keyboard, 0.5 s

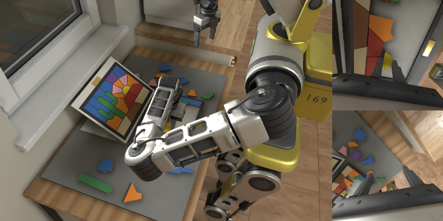R 165 638 966, 0 100 0, 76 0 65, 81. L 12 785 616, 0 100 -1, 94 0 -34, 25. Base. Camera 839, 0 75 66, 100 0 0

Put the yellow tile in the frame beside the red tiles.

L> a1 f3 i1 x3
